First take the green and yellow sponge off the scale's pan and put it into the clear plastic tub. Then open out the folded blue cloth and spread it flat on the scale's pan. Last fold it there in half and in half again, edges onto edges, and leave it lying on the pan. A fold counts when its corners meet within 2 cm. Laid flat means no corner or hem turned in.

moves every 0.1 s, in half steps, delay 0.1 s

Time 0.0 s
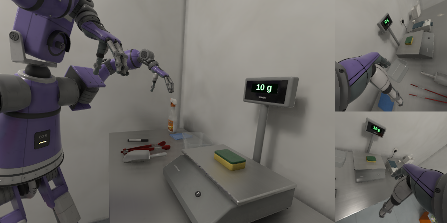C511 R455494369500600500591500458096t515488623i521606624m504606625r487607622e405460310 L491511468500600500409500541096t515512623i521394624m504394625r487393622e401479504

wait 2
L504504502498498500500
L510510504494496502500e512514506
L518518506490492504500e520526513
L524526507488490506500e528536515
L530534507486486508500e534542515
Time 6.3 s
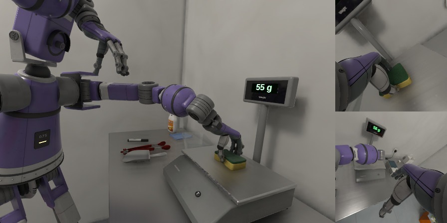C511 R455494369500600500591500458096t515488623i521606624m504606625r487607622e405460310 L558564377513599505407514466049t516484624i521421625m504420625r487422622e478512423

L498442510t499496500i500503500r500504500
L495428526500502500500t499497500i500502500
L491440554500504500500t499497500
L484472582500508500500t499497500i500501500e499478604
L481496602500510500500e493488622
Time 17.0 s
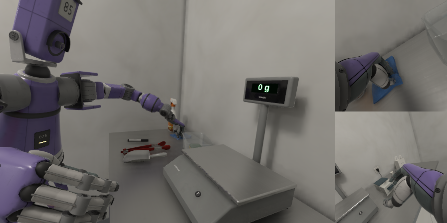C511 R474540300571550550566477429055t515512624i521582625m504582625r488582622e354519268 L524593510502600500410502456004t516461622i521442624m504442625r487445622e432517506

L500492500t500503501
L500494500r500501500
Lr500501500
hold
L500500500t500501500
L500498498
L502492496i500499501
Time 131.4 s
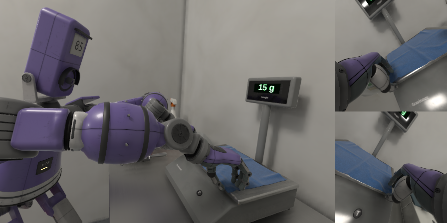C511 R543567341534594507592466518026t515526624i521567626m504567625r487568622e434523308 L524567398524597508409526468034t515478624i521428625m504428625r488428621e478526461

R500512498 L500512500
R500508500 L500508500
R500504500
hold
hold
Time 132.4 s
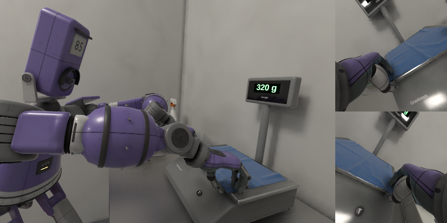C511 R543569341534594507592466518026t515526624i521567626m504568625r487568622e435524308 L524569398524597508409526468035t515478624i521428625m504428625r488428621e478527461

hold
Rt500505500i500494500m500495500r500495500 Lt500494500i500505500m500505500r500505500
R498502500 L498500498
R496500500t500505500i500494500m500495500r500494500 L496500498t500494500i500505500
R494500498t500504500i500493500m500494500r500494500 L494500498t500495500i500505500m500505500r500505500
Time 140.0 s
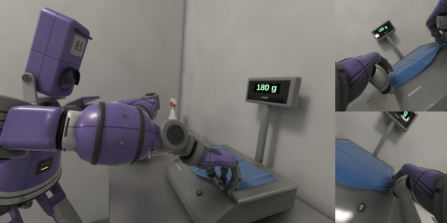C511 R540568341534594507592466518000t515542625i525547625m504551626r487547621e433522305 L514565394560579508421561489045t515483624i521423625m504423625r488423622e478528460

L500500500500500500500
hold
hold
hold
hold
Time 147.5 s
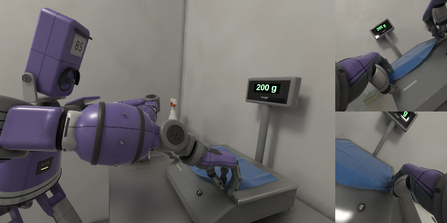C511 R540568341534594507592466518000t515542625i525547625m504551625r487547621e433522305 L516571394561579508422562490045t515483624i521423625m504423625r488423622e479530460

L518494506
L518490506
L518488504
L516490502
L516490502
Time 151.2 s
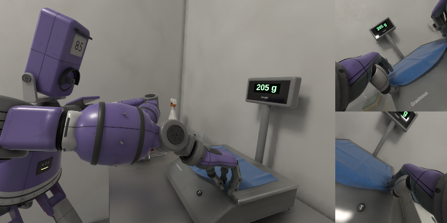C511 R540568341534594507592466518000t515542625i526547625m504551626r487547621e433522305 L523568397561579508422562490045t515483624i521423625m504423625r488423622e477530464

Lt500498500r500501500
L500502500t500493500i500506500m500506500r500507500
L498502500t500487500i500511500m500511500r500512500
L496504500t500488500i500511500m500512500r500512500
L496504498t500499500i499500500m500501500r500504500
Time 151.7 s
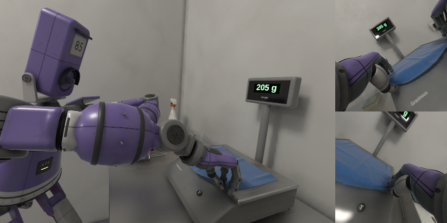C511 R540568341534594507592466518000t515542625i526547625m504551626r487547621e433522305 L523568397561579508422562490033t515477625i521428625m504428625r488429622e477530464

L496504498t501492498i499504499m500502499r500504500
L496504500t500497500i500504500m500503500r500502500
L494506500t500493499i500504500m500503500r500503500
L494506500t501488496i500506498m500504499r500502500
L496504498t502480493i500511497m500507498r500504500e502496496
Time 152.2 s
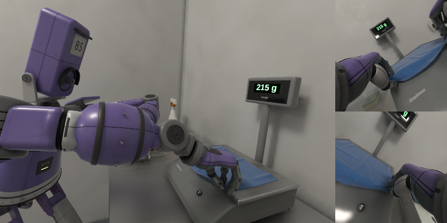C511 R540568341534594507592466518000t515542624i526547625m504551626r487547621e433522305 L522569396561579508422562490017t515468624i521436625m504436625r488437622e477530464

L496504500t501484494e500492494
Le500498500
L498504500t500495499i499504499r500502500
Lt500499500i499502499m500501500
Lt500502501i500501500m500500501r500502500
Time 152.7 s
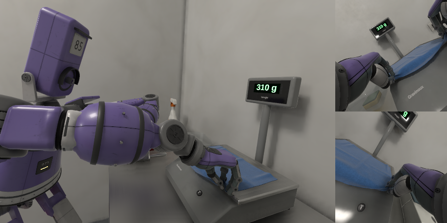C511 R540568341534594507592466518000t515542624i526548625m504551626r487547621e433521306 L521570396561579508422562490000t516456620i521442624m504441623r488441622e477530463

Lt500504502i500500501
Lt499505502i500499501m500499501
Lt499505502r500501500
Lm500500501r500502500
Lt500503501
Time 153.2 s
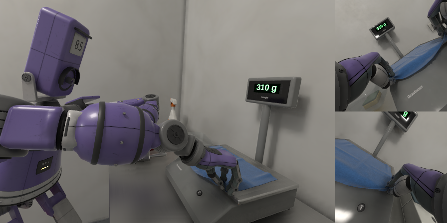C511 R540568341534594507592466518000t515542624i526548625m504551625r487547621e433522306 L521570396561579508422562490005t515461623i521441625m504440625r488443622e478530463

Li500499500
hold
hold
hold
L500500500t500501501
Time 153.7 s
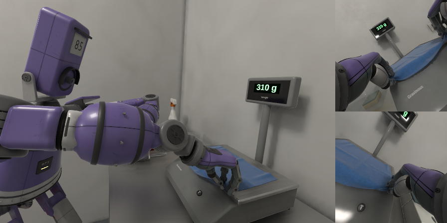C511 R540568341534594507592466518000t515542624i526548625m504551625r487547621e433522306 L521570396561579508422562490008t515463624i521440625m504441625r488445622e478530463

L498498500t500503501i500498501m500498500r500497500
L496496498498496506500t500507501i500495501m500494500r500491500
L496492498498492512500t500509500i500493501m500492500r500489500
L496490498496486518500t500508500r500491500
L496488498495484522500r500494500
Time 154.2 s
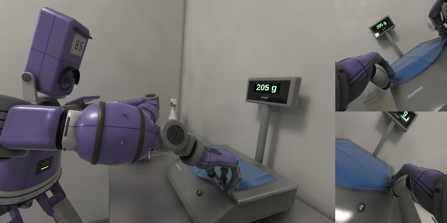C511 R540568341534594507592466518000t515542624i526548625m504551625r487547621e433522306 L520569396558581509420558487019t515470625i521436626m504435625r488438622e478529462

L494488496495484524500
L494486498495484524500
L494490498495486520500e500480486
L496492498498490514500e500484488
hold
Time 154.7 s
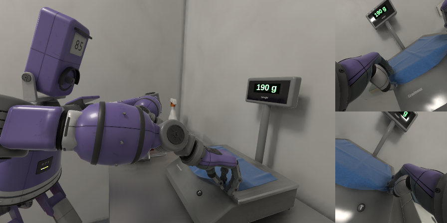C511 R540568341534594507592466518000t515542624i526548625m504551625r487547621e433522306 L518566395539592512413540473027t515474625i521433626m504432626r488432622e479526458

hold
L500500500500500500500
hold
hold
hold
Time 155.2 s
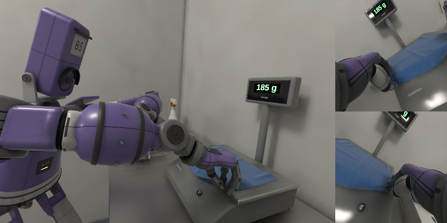C511 R540568341534594507592466518000t515542624i526548625m504551626r487547621e433522305 L517566395536593512412538471027t515474625i521433626m504432626r488432622e479525458

hold
hold
hold
hold
hold
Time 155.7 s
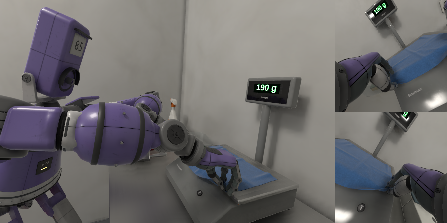C511 R540568341534594507592466518000t515542624i526548625m504551626r487547621e433522305 L517566395536593512412538471027t515474625i521433626m504432626r488432622e479525458

hold
hold
hold
hold
hold
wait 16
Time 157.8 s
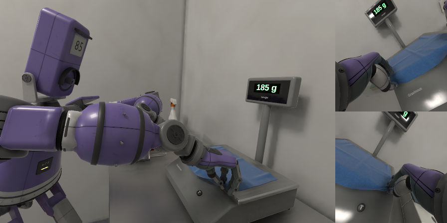C511 R540568341534594507592466518000t515542624i526548625m504551625r487547621e433522305 L517566395536593512412538471027t515474625i521433626m504432626r488432622e479525458

hold
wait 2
L500502500t500499500i500501500m500501500r500501500
L498504502500506502500t500503500i500497500m500497500r500497500
L496506504498512504500
L496506504498514504500
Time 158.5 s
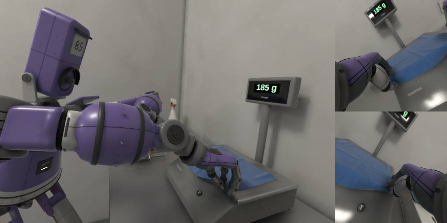C511 R540568341534594507592466518000t515542624i526548625m504551625r487547621e433522306 L517566395536593512411537472027t515474625i521433626m504432626r488432622e478525458

L498506504500512504500
L498508502500508502500
L500510500
L500512500
L500512500
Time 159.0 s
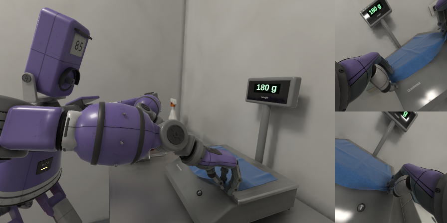C511 R540568341534594507592466518000t515542624i526548625m504551625r487547621e433522305 L516568396534594508409535480032t515477625i521430626m504429626r488429622e477527463

L500508500
hold
hold
hold
hold
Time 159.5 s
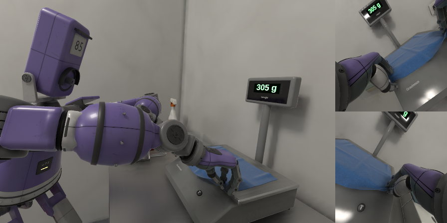C511 R540568341534594507592466518000t515542624i526548625m504551625r487547621e433522306 L516569396534594508409535480032t515477625i521430626m504429625r488429622e477527463

hold
L502502502
L508502502
L516502504
L520502507
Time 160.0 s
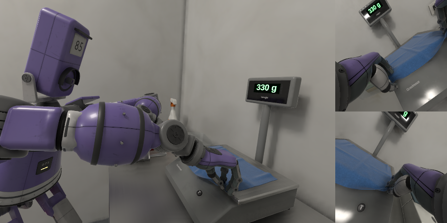C511 R540568341534594507592466518000t515542624i526548625m504551625r487547621e433522306 L517569396534594508409535480032t515477625i521430626m504430625r488429622e477528463

L520500507
L518500504m501499500
L518500504
L520500505
L518500504m500499500
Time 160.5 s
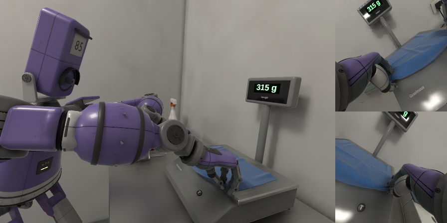C511 R540568341534594507592466518000t515542624i526548625m504551625r487547621e433522306 L521569398534594508409535480032t515477625i521430626m505429625r488429622e477528464

L512500502
Lm499500500
L500500500
hold
hold
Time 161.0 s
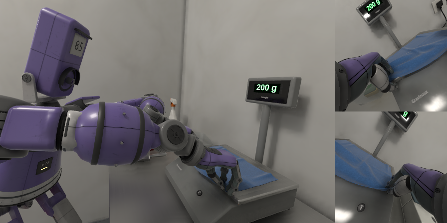C511 R540568341534594507592466518000t515542624i526548625m504551625r487547621e433522305 L524569398534594508409535480033t515477625i521430626m504429625r488429622e476529465

hold
hold
hold
hold
hold
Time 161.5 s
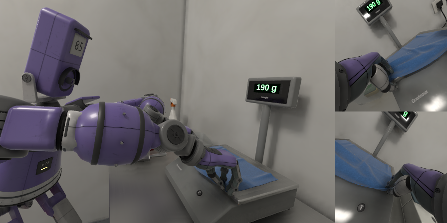C511 R540568341534594507592466518000t515542624i526548625m504551625r487547621e433522305 L524569398534594508409535480033t515477625i521430626m504429625r488429622e476529465

hold
hold
hold
hold
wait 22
L498502500500500498500t500494500i500507499m500505500r500506500
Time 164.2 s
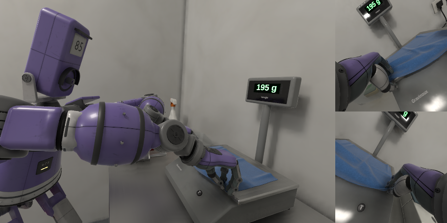C511 R540568341534594507592466518000t515542624i526548625m504551625r487547621e433522306 L524569398534594508409535480033t515477625i521430626m504429625r488429622e476529465

L496504500500500496500
L494504498502500492500t500494500i500507500m500505500r500506500
L492504498502500488500t500495500i500505500m500505500r500506500
L490504498504500486500t500495500i500505500m500505500r500506500e504500492
L490506498504500482500t500495500i500507500m500505500r500506500e504496492
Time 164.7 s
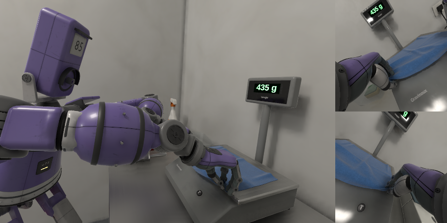C511 R540568341534594507592466518000t515542624i526548625m504551625r487547621e433522306 L523569398541591509411542480019t515470625i521437626m504435625r488437622e477529464

L490506498505500480500t500495500i500506500m500505500r500506499
L490506498505500478500t500495500i500507500m500505500r500506499
L492504498505500480500t500495500i500509499m500506500r500506500
L492504498504500482500t500495500i500509499m500506500r500505500
L490502498504500482500t500495500i500505499m500506500r500505500
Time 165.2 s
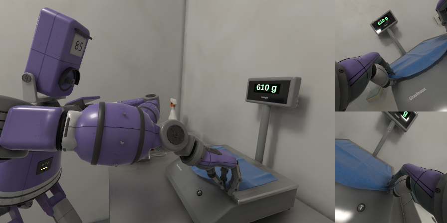C511 R540568341534594507592466518000t515542624i526548625m504551625r487547621e433522306 L521569398557581512421559482005t515462625i521443627m504442626r487446622e478530461

L492502498504500482500t500494500m500506500r500505500
L496498498t500494499m500507499r500505500
L500496500502500500500t500494499i500500499m500507499r500503500
L502494500t500495498i500504499m501503498
Lt501487496i500510497m501504498
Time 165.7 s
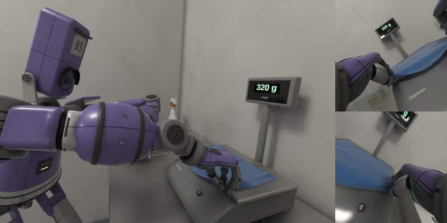C511 R540568341534594507592466518000t515542624i526548625m504551625r487547621e433522306 L520568397564576514426566484000t515461626i521447626m503448627r487453622e479530459

L502498500t502479492i499514495m501506497
Lt502474489i498517493m500508496
Lt502474489
L500500500
hold
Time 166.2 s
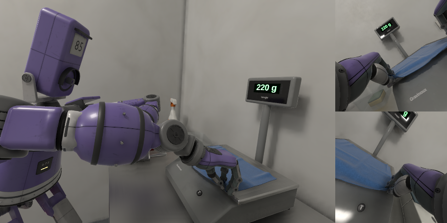C511 R540568341534594507592466518000t515542624i526548625m504551625r487547621e433522306 L520568397564576514426565484000t514459625i522450626m503450625r487453622e479530459

hold
hold
hold
hold
hold
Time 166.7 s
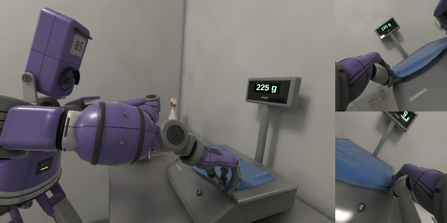C511 R540568341534594507592466518000t515542624i526548625m504551625r487547621e433522306 L520568397564576514426565484000t514458625i522450626m503450625r487453622e479530459

hold
hold
hold
hold
hold
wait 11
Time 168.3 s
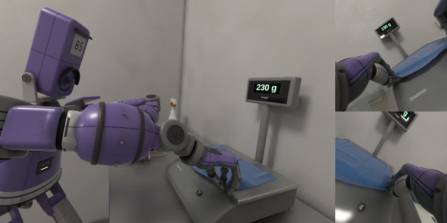C511 R540568341534594507592466518000t515542624i526548625m504551625r487547621e433522306 L520568397564576514426565484000t514458625i522450625m503450625r487453622e479530459

hold
hold
hold
hold
hold
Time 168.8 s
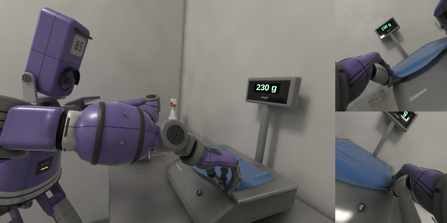C511 R540568341534594507592466518000t515542624i526548625m504551625r487547621e433522306 L520568397564576514426565484000t514458625i522450626m503450625r487453622e479530459

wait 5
R496484498500502502500 L498484500498498510500
R492466496500504504500 L496468500493496522500
R488452494498504506500 L496454500493494530500e490470512
R490452496498506506500 L496452500493494532500e490468508
R494446496498508510500 L498448500491494534500e488466508
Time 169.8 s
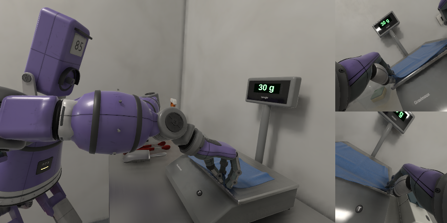C511 R538561340531595505594469516000t515542624i526548625m504551626r487547621e432519305 L519561397550585513417552479000t514458625i522450626m503450625r487453622e478527461

R496444498500508514500 L498448502491494534500
R496442500500508514500 L500448502491496534500
R496442500498508514500 L500448500491496534500
R496448500498506514500 L500454502491496530500
R498458500498506512500 L500464502493496524500
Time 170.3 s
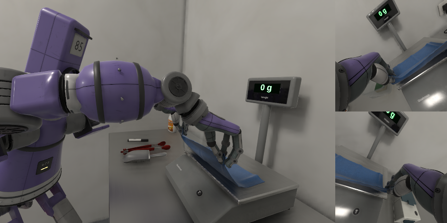C511 R536546339520598502598480509000t515543624i526548625m504551626r487547621e432513312 L517548397522597507407522472000t514458625i523450626m503450625r487453622e476520461

R498478500 L500482500496498514500
hold
R500498498
hold
L500500502
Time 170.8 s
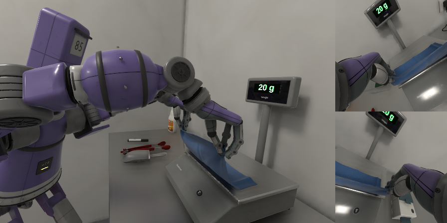C511 R536542339516599501598484507000t515543624i526548625m504551626r487547621e434511317 L517545397513599504405514470000t513457624i522451625m503449626r487453622e475518461

hold
hold
hold
hold
hold
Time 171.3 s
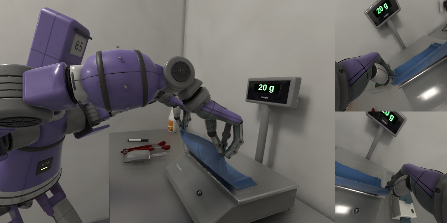C511 R536542339516599501598484507000t515543624i526548625m504551626r487547621e434511317 L517545397513599504405514470000t512457624i522451625m503449626r487453622e475518461

hold
hold
hold
hold
hold
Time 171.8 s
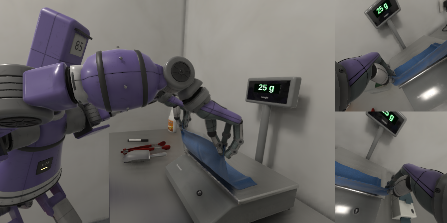C511 R536542339516599501598484507000t515543624i526548625m504551626r487547621e434511317 L517545397513599504406514470000t512457624i522451625m503449625r487453622e475518461

hold
hold
hold
hold
hold
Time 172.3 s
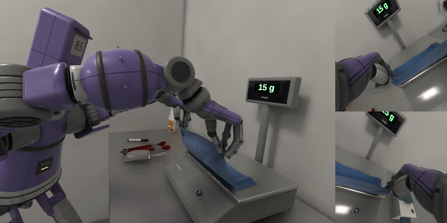C511 R536542339516599501598484507000t515543624i526548625m504551626r487547621e434511317 L517545397513599504405514470000t512457624i522452625m503449625r487453622e475518461

hold
hold
hold
hold
Lt506478491
hold
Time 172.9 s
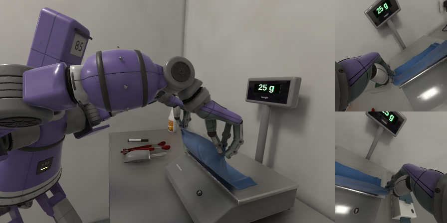C511 R536542339516599501598484507000t515543624i526548625m504551626r487547621e434511317 L517545397513599504405514470000t511456624i522452625m503449625r487453622e475518461

hold
hold
hold
Lt506478491
hold
hold
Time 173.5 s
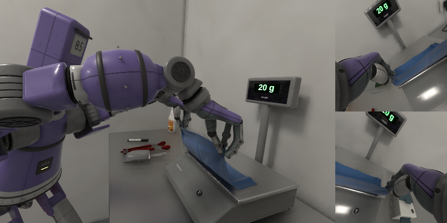C511 R536542339516599501598484507000t515543624i526548625m504551626r487547621e434511317 L517545397513599504405514470000t511456624i522452625m503449626r487453622e475518461

hold
hold
hold
hold
hold
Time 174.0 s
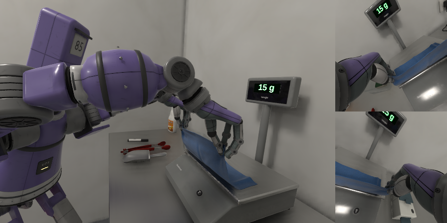C511 R536542339516599501598484507000t515543624i526548625m504551626r487547621e434511317 L517545397513599504406514470000t511456624i522452625m503449626r487453622e475518461

hold
hold
hold
hold
hold
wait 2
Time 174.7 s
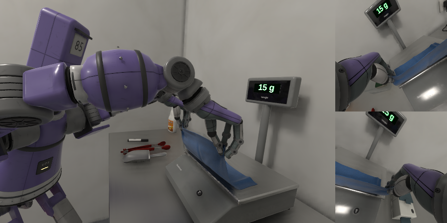C511 R536542339516599501598484507000t515543624i526548625m504551626r487547621e434511317 L517545397513599504406514470000t511456624i522452625m503449626r487453622e475518461

hold
hold
hold
hold
hold
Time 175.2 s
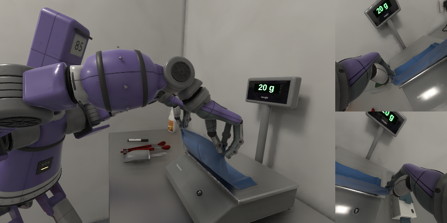C511 R536542339516599501598484507000t515543624i526548625m504551626r487547621e434511317 L517545397513599504406514470000t511456624i522452625m503449626r487453622e475518461

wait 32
R520510507500500496500 L518506506500500504500
R540518515500502490500 L538514515498498508500
R555530521500502486500 L553524521496498512500
R557534521500502484500e529548537 L555530521496498514500e502514504
R550542517502502482500e525554523 L550534519496498516500e504512504
